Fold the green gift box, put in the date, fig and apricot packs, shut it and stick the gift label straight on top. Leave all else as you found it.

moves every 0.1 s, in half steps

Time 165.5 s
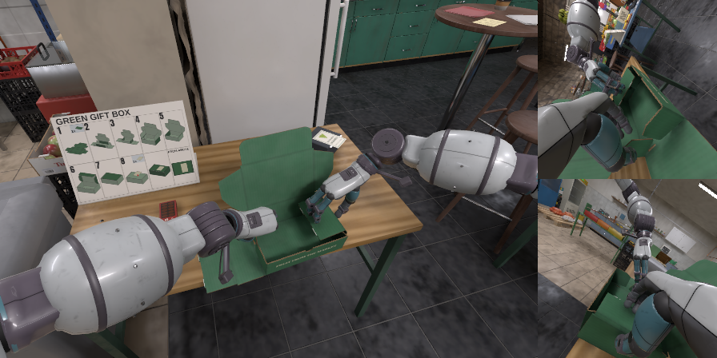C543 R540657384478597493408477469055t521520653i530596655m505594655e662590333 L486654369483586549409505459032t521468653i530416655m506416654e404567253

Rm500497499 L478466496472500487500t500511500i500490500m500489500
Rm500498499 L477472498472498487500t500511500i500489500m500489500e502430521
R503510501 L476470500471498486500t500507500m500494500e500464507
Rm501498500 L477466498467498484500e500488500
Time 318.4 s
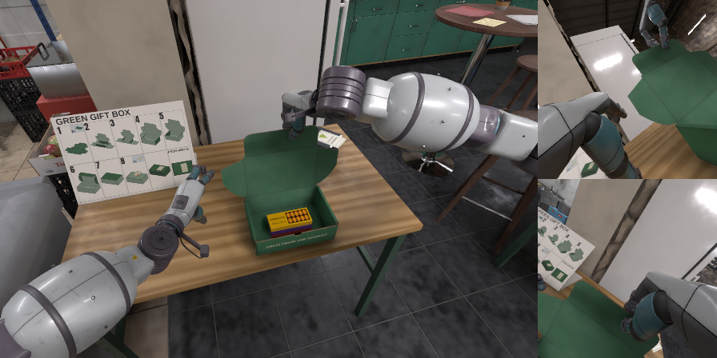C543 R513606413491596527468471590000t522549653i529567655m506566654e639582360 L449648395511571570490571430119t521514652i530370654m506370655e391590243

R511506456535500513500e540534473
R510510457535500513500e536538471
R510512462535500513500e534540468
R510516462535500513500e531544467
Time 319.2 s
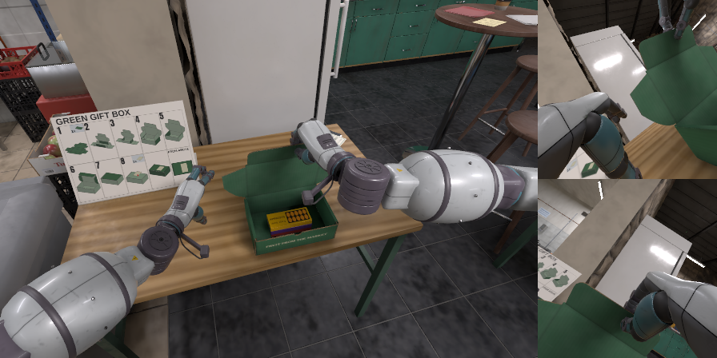C543 R517609399476568570478426564000t522550652i529568655m506567654e652598348 L449648394510571570489571430119t521514652i530370654m506370655e391590243

R508540476534500511500t502523490i499479491m501492496
R505546479534500511500t503524490i500480491e510548464
R504552485534500511500e505546468
R505558487534500511500e502546467
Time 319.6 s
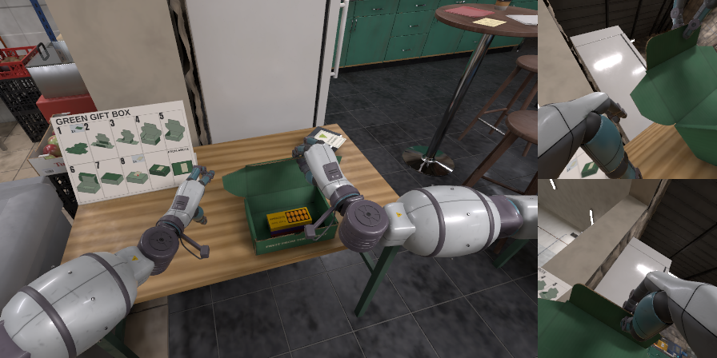C543 R519614394471547584485412544000t523551652i532568655m507568654e654608340 L450648394510571570489571430119t521514652i530370654m506370655e391591243

R502560489534500511500e493546468
R500556493534500511500e487540473
R497554495531500510500e484534480
R496540498521500505500t501526489i496482492m500492496
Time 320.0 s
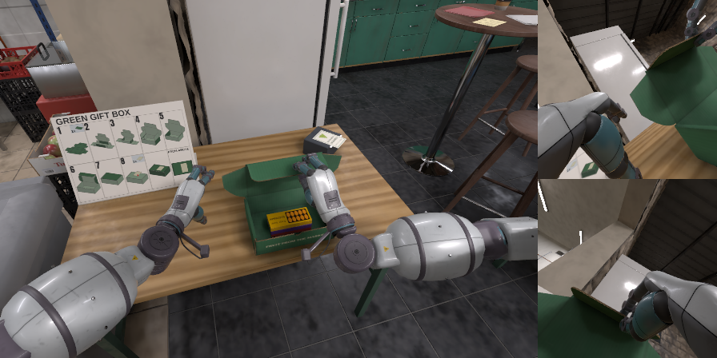C543 R519622392468523592493403522000t523549653i533567655m507568654e653616335 L449648394510571570489571430119t521514652i530370654m506370655e391590243

hold
hold
hold
Rt502520492i499486495m500493497
Rt501507498i500495498m500498499
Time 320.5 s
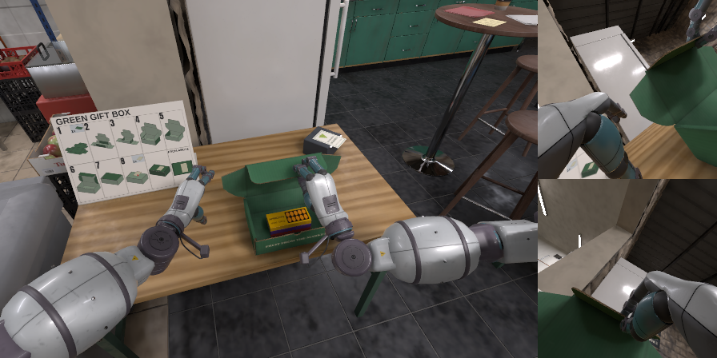C543 R518623392468521592493402520000t522549653i531568655m506569654e651617334 L449648394510571570489571430119t521514652i530370654m506370655e391590243

Rt500499500i500500499m501500500
Ri500501500m500501500
Rt500499500
Ri500499500m500500499
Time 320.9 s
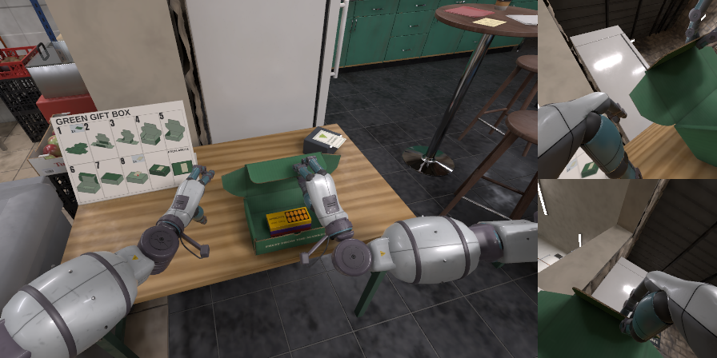C543 R518623392468522592493402520004t522547653i531571656m506572655e652617334 L449648395510571570489571430119t521514652i530370654m506370655e391590243

R499506503497500499500t500497500i500501499m500502499
Rt500493500i500506499m500506499
Rt500490500i499510498m500510499
Rt500488500i499512498m500513500
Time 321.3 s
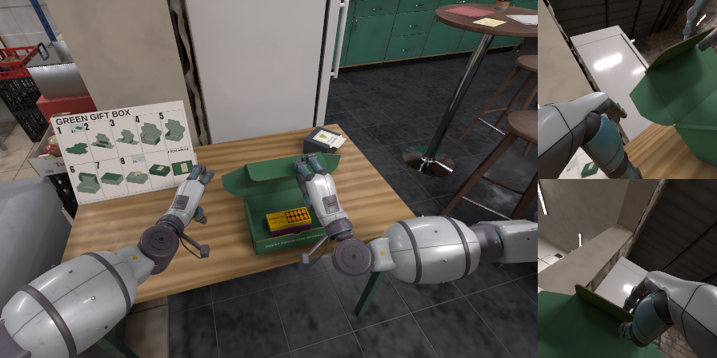C543 R518624392468522592493402521021t522539653i530581654m506581654e652617334 L449648395510571570489571430119t521514652i530370654m506370655e391590243

Rt500488500i498513498m500515500
Rt500488501i499514499m500515500
Rt500489500i499513499m500515499
Rt500489500i499513499m500514499
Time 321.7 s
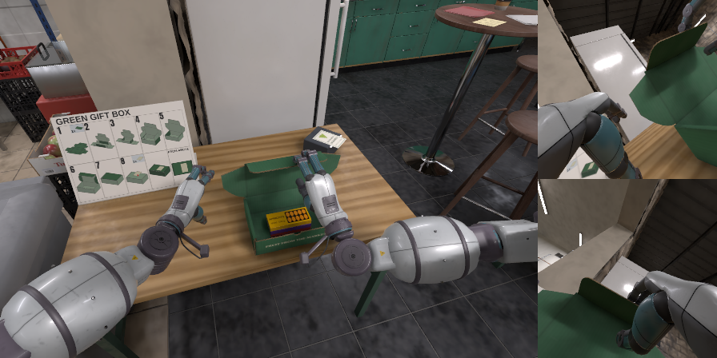C543 R518624392468523592493403521055t522525653i529600653m506601653e652617334 L449648395510571570490571430119t521514652i530370654m506370655e391590243

Rt500489499i500511499m500507500
Rt500492500i500507500m500499501
Ri501502501m500495501
Ri501495502m500494501
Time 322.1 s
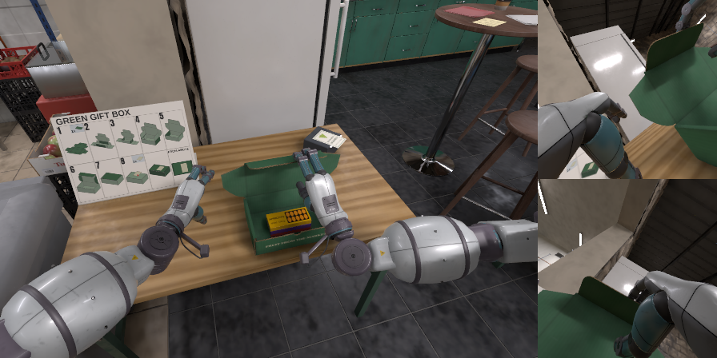C543 R518624392468523592493403521071t521515653i529609653m506604654e652617334 L449648395510571570489571430119t521514652i530370654m506370655e391590243

Ri501492502m500494500
Ri500493501m500494500
R499498503497500499500
R497480507487500495500i500497500
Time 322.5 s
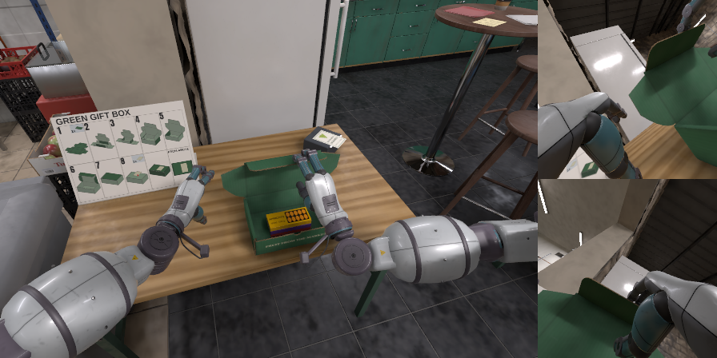C543 R518624393468524592492403523065t521515653i530601654m506600655e652617334 L449648395510571570489571430119t521514652i530370654m506370655e391590243

R495458511474498491500
R496438508469498490500i500499500e517460525
R497432502466498489500e511454531
R495428503465498487500m500501500e505450535
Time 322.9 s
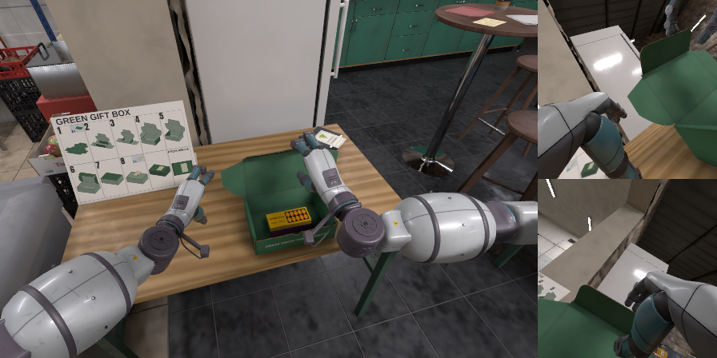C543 R517612394470546583485411543063t521515653i530600654m506598655e654610339 L449648395510571570489571430119t521514652i530370654m506370655e391591243

R493426512465498487500m500502500e497444538
R488434532465498487500e487440545
R482442556465498487500e479434551
R477448569464496486500m500501500e473432552
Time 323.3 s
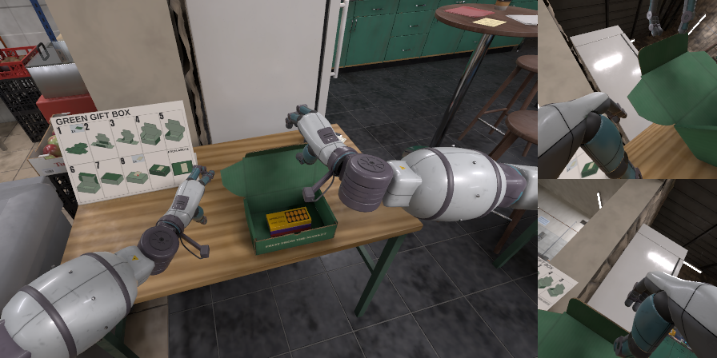C543 R515600401474568569476426563064t521515653i530600654m506600655e652598348 L449648394510571570489571430119t521514652i530370654m506370655e391590243

R476448572467496486500e469430550
R478454563468496488500e467436544
R480462552472498490500e469446536
R488476532482498495500e480466521
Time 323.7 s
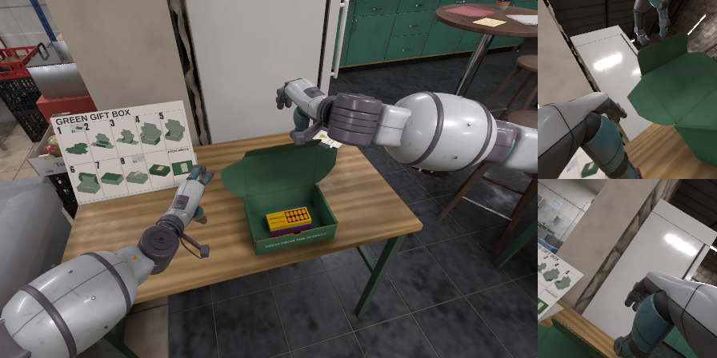C543 R510592413479582553469443576064t521515653i530600654m506600655e645585357 L449648395510571570490571430119t521514652i530370654m506370655e391590243

hold
R503502501500500500500
hold
R499502503499500498500
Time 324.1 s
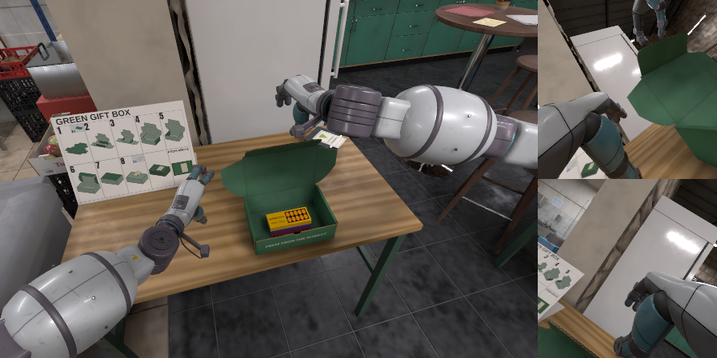C543 R510592414479583552469444577064t521515653i530600654m506601655e644583358 L449648395510571570489571430119t521514652i530370654m506370655e391590243

R496522512488500496500
R492540520477500491500
R492548517471500489500
R496548508472500487500
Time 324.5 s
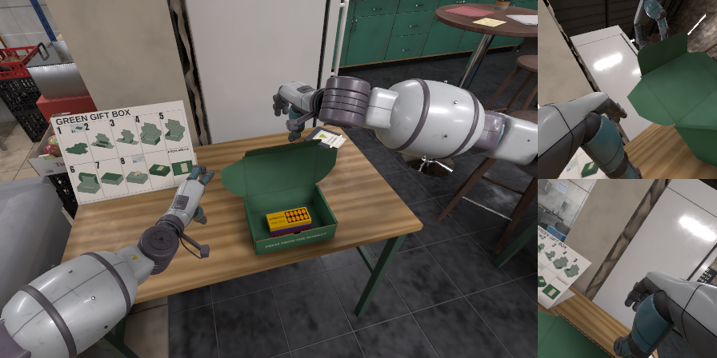C543 R509600416485591538466459585064t521515653i530600654m506601655e641583359 L449648395510571570490571430119t521514652i530370654m506370655e391590243

R504544485477500491500e492496506
R509542467480500492500e501500502
R510546464478500493500e499504498
R504554473474500491500e490506500
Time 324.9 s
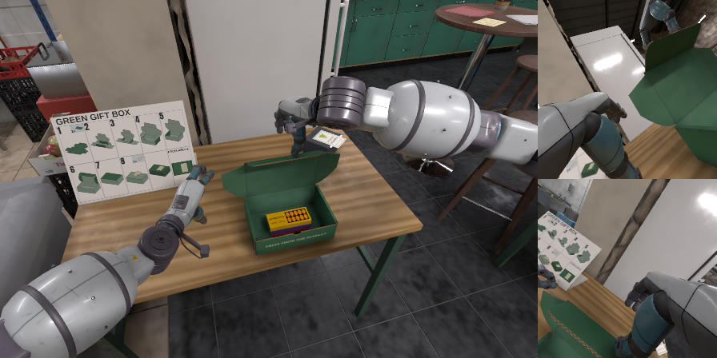C543 R511610410490597523464475590063t522516653i530600654m506601655e640583360 L449648395510571570489571430119t521514652i530370654m506370655e391590243

R501566487473500489500e484510501
R497572499475500488500e481514503
R495570511479500490500e479514502
R495562518483500492500e479514502
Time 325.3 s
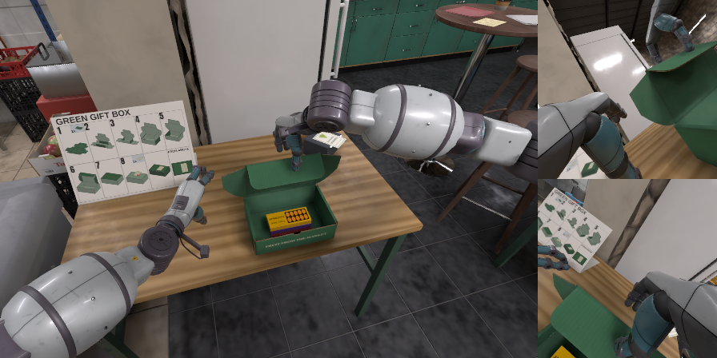C543 R511622409498600506462494592065t521515653i530600654m506601655e636585360 L449648394510571570490571430119t521514652i530370654m506370655e391590243

R495556521488500496500e483514500
R497550521491500497500
R497528517
hold
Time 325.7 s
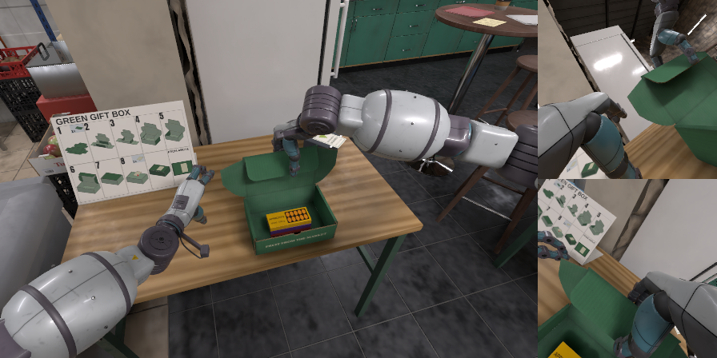C543 R510630412500600499462501593065t521514653i530600654m506601655e633587361 L449648395510571570489571430119t521514652i530370654m506370655e391590243

Rt500501500
Rt500502500
hold
hold
hold
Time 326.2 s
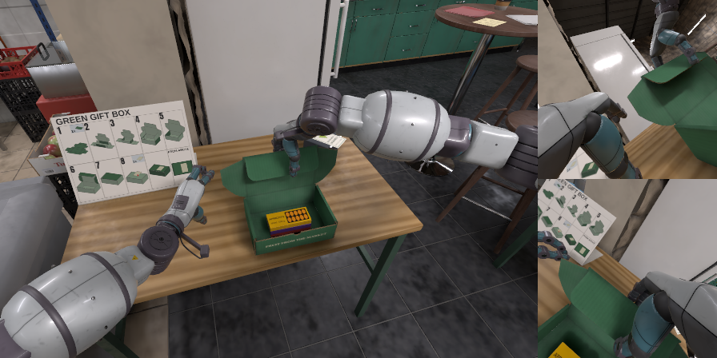C543 R510630412500600500462500593065t521514653i530600654m506601655e633587360 L449648395510571570489571430119t521514652i530370654m506370655e391590243

R502496499
R502470489509500503500t500503500
R504438481517500508500
R502412489527500511500e524478500
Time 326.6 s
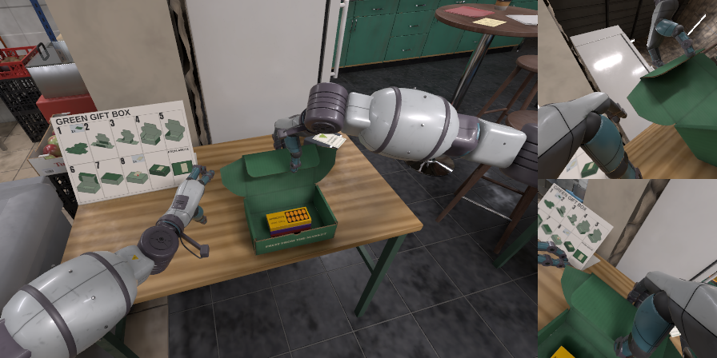C543 R510622410497600508462492592064t521516653i530600654m506601655e635586360 L449648395511571570489571430119t521514652i530370654m506370655e391590243

R499402503531500513500e524472503
R497406514531500513500t500502501
R498422518526500509500
R500452517516500506500
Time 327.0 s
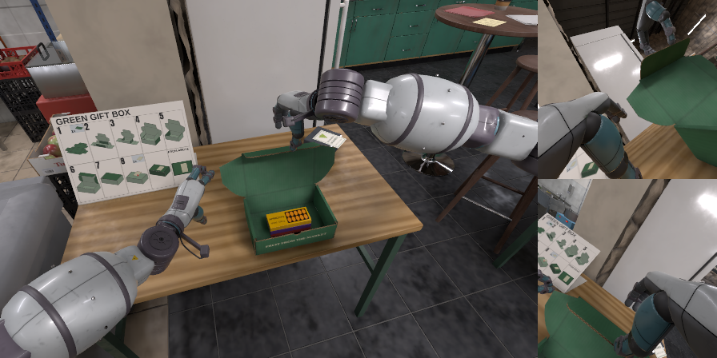C543 R510604413489596527464471589063t521517654i530600654m506601655e639582361 L449648395510571570489571430119t521514652i530370654m506370655e391590243

hold
Rt500499499
R500500500t500498499
hold
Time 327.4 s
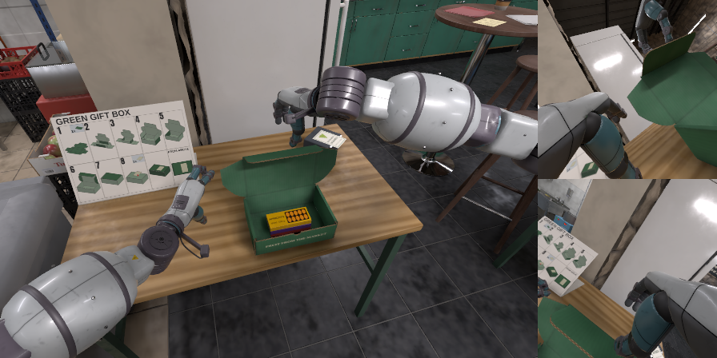C543 R510603414488595528464470588063t521516653i530600654m506601655e639581361 L449648395510571570489571430119t521514652i530370654m506370655e391590243

hold
R499500498
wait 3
R533496509504500502500t500497500i500504500m500503500
R570492518508500502500t500493500i500507500m500507500e570490475
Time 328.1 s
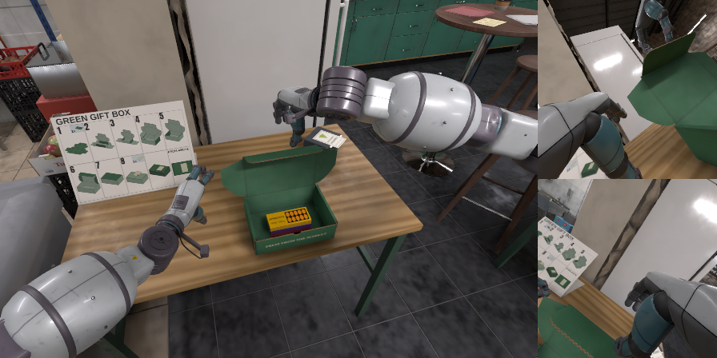C543 R511602414488595529464469588065t521515653i530601654m506601655e641581360 L449648395510571570490571430119t521514652i530370654m506370655e391590243

R601488524511500505500t500490500i500510500m500510500e600484462
R612486526512500507500t500489500i500510500m500511500e607482452
R613494528512500507500t500489500i500511500m500510500e609488443
R607502527513498505500t500489500i500511500m500510500e604488437
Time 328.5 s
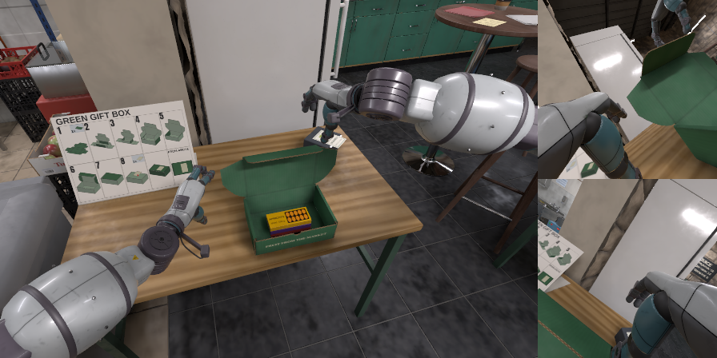C543 R533600420485592537465460585091t521502653i530614655m506614655e662578351 L450648395510571570489571430119t521514652i530370654m506370655e391590243

R599534518517492508500t500489500i500510500m500510500e605500424
R594566507518486509500t500490499i500506501m500511500e605510412
R585590498519482511500t501492499i500506500m500509500e594518410
R577592496518482512500i500505499
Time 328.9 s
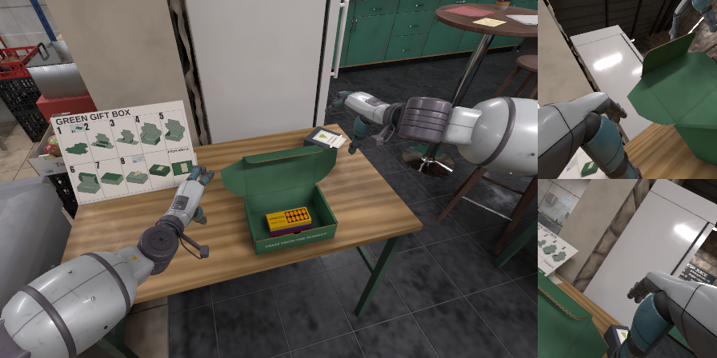C543 R552610422476585547461448576118t521489653i530626655m506628655e683579334 L449648395511571570489570430119t521514652i530370654m506370655e391590243

R566594494518482512500
R557590495517482510500t500499500e545524431
R545592496516484509500e528536442
R533590499513490508500e510556450
